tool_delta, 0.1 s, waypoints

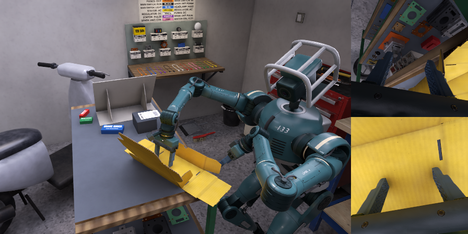R -49 718 885, -11 98 -14, -76 0 65, 75. L 225 711 864, -55 82 19, -64 -26 -72, 56. Base. Camera 1596, 0 49 87, 100 -1 0

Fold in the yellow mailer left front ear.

R499502507500500500501 L500511502500500500500 B500500500
